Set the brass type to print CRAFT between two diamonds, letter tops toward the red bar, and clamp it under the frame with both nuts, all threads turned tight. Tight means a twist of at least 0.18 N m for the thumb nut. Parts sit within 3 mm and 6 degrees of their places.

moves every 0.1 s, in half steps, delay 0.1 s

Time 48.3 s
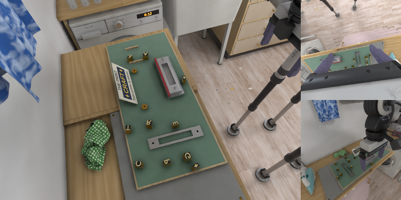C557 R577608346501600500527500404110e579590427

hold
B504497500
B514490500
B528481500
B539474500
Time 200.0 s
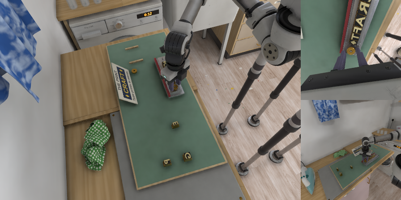C557 R512676376500600501573500568031e557605453

R500514500
R500512500
R502508499
hold
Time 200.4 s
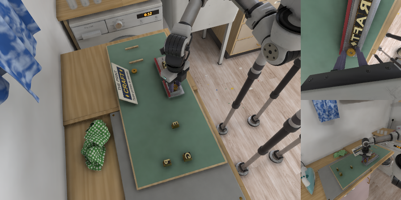C557 R512678376500600501573500568031e557606453

hold
hold
R497500499
hold
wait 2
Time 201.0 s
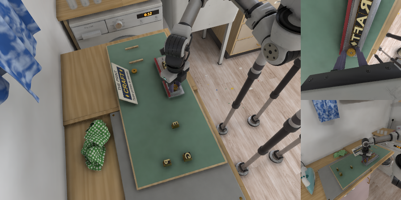C557 R511678376500600501573500568031e556606453

R500500500500500500495
hold
R500500500500500500495
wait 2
R500500500500500500495
hold
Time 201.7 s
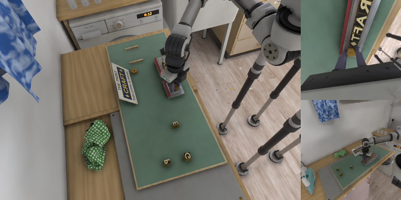C557 R512678376500600501573500568027e556606453

R497500499500500500495
hold
R497500499498500501495
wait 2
R497500499501512502500
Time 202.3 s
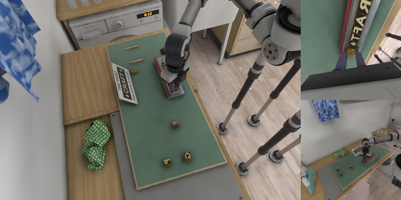C557 R512678376500600501573499568025e556606453

R498498501501522502500
R498498501500530500500
R498498501500530500500e503502501
R500498500500520500500
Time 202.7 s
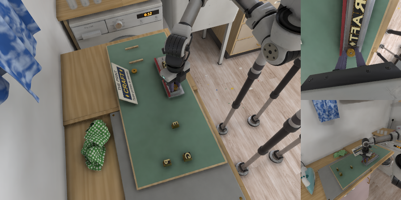C557 R511678376500600501581500559025e557605453

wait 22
R499500498500500500490
hold
hold
hold
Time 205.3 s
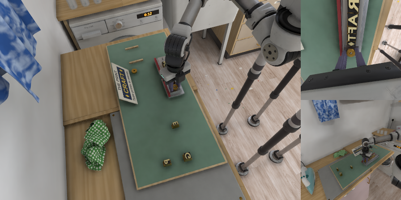C557 R512678377500600501586499552025e557605453

R500500500498504501500
R499500498498516501500
R497500499500530500500
R497500499500540500500
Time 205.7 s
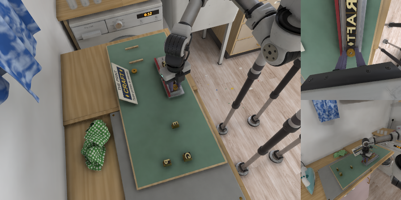C557 R512678377500600501589500546025e557605453

R497498497500540500500
R497498497500526500500
hold
R497498499499504503500
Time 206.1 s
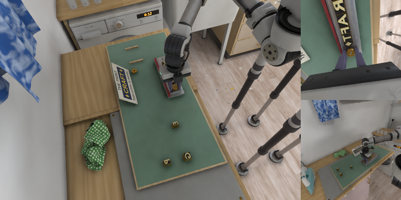C557 R512678376501600502596499527025e557603452

hold
hold
R497500499500518500500
R497500499500532500500
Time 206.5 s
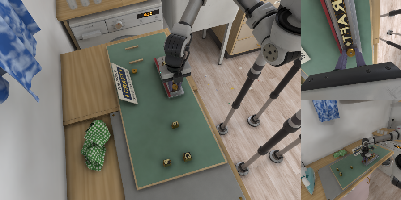C557 R512678376500600501597499526025e557603452

R497498499499540503500
R497498499499540503500
R497498499500542500500
R498498501500540500500
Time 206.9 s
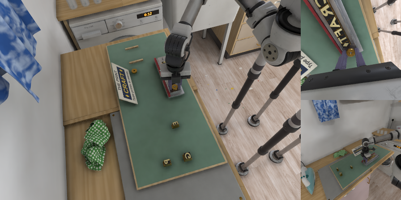C557 R512678376500600501600500500025e557601452

R498498501500528500500
hold
hold
hold
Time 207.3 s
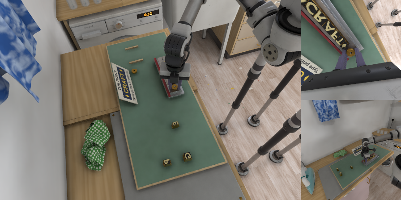C557 R512678376501600501599499485025e557600451

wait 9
R498498501501502502515
R498498501501500502507
hold
hold
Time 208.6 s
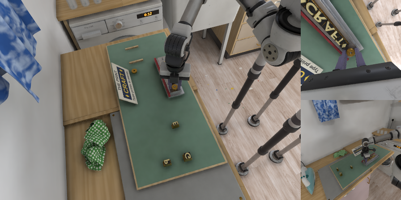C557 R512678376500600501599500485025e557600451

hold
hold
hold
hold
R499488503
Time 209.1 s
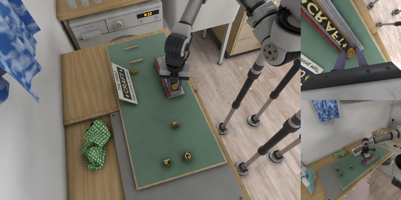C557 R512678376500600501599500485032e557599451

R499474503
R499462503500494500500
R499462503499486498500
R494466506500476500500
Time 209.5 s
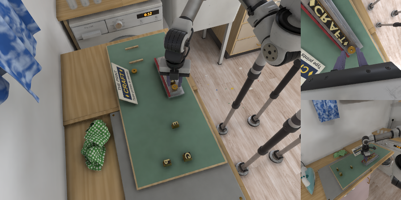C557 R511672377500600501599500487032e559597451

R487474511500466500504
R478486514500462500500e496518508
R471494515500460500500
R468500518500460500500
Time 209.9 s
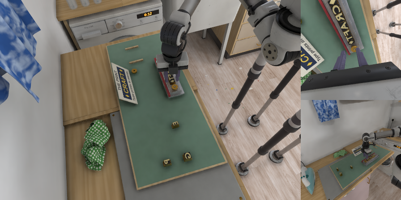C557 R508668379500600501599500511032e560598452

R468504522500460500503
R466502525500460500500
R467502527500460500500
R468502524500460500500
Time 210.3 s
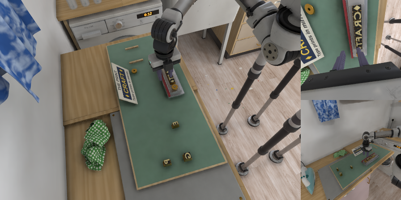C557 R501668384500600501592500539035e558602453

R468502522500460500500
R466502518501460502505
R466502518501460502503
R466502518500460500500
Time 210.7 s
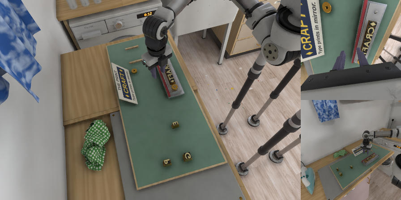C557 R494669388499600501577500564035e557606453

R464502519500460500500
R467502520500460500500
R469502521501460502500
R471502521501460502500
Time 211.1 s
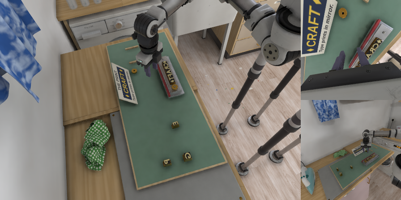C557 R487669392500600500556500583038e555609453

R471502519500460500500e488518496
R469502520500460500500
R469502520500460500500
R470502523501460502505
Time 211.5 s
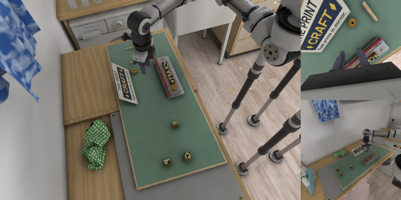C557 R481669396499600500530500595038e553612452

R468502524501460502500
R466502523500460500500
R465502521500460500500
R467504520500460500500
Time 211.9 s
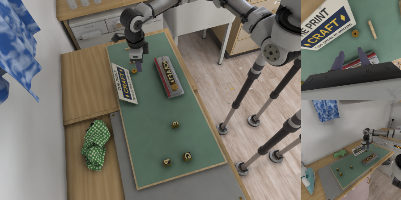C557 R474670401499600500502500600043e550614451

R469506521501462502497
R469514521501468502500
R469526520500474500500
R478540514
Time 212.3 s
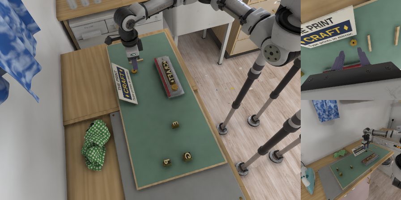C557 R468672405499600500477500597040e548616450

R489550506
R498550501501500502500
R502542499
R502526499
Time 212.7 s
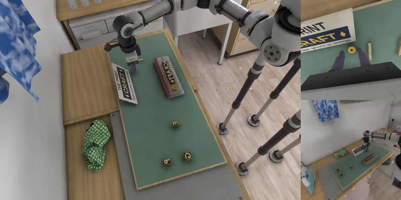C557 R466682407499600500473500596040e546621449

hold
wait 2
R499502503500500500496
R499506504
R500506506
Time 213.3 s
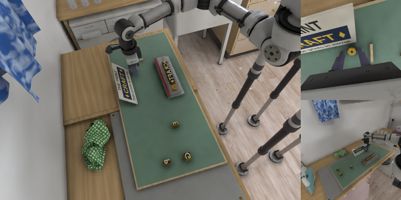C557 R466684407499600500473500596040e546622449

R499506504
hold
hold
hold
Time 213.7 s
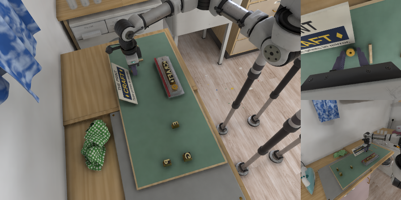C557 R466685408499600500473500596036e546623450

hold
hold
R500500500500500500496
R502500499
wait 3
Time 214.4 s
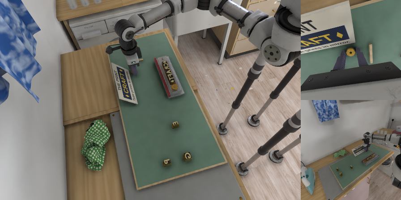C557 R466685407499600500473500596032e546623450

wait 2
R500500500500500500495
hold
R500500500500500500495
R500500500500500500495
hold
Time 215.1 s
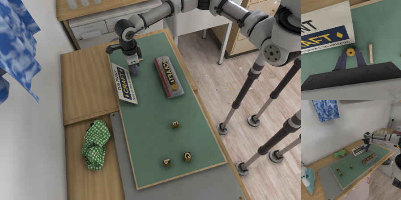C557 R466685407499600500473500596025e546623450

R500500500500500500495
hold
R500500500500500500495
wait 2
R502490499
R502476499
R500458500
R498448501500498500500
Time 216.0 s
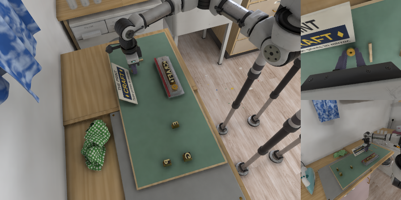C557 R466683407499600500473500596025e547622450

R498448501500488500500
R503456501500476500500
R506464500500466500500
R511474500500462500500
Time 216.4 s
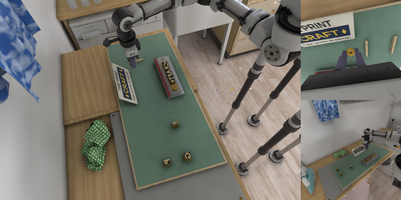C557 R466673407499600500465500594025e547617449

R514480504502460499500
R515484507500458500500
R520490508499458498500
R522496509499460498500
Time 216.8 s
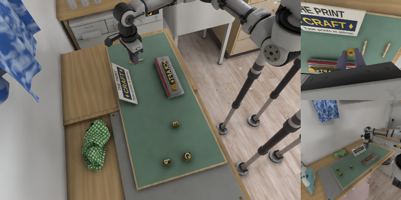C557 R469668408499600500440499580025e549615450

R524498508500460500500e520510514
R524500508500460500500
R526502508500458500500
R524502508500460500500
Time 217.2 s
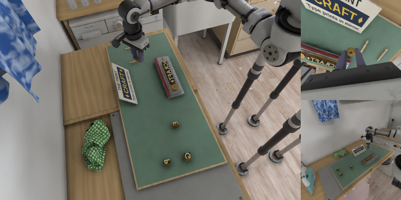C557 R474668409499600499419500559025e553617453

R524502508500460500500
R524500506499460498500
R524498508499458498500
R524498508500458500500
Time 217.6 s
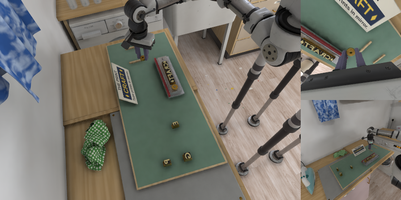C557 R479668411500600499406500533025e557618456

R524496508500460500500
R524496508500460500500
R522498509500460500500
R522500509500460500500
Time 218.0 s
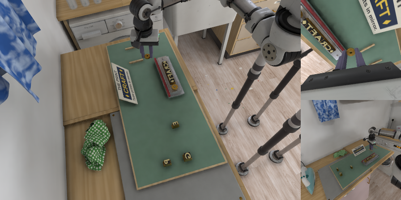C557 R484667413500600499400500504025e562618458

R525500510500460500500
R525500510500458500500
R524500508500460500500
R522502507499460498500
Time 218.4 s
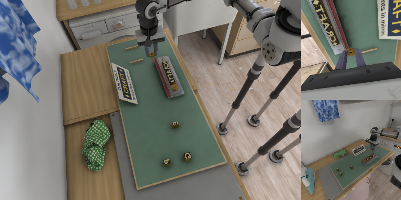C557 R489667415500600499403499475025e566620461

R520502508499460498500
R520502508500458500500
R519500506500458500500
R519500506500460500500
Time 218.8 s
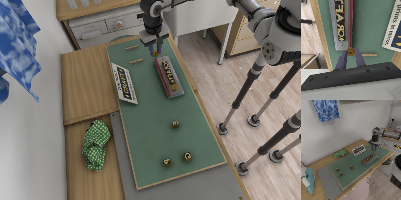C557 R493668416500600499415500448025e570621462

R524504506500468500500
R526510508500478500500
R523518505500488500500
R516526503
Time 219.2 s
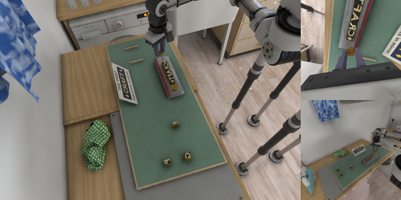C557 R498669417500600499429500430025e575623464

R507526502
R503520501
R500510500
hold
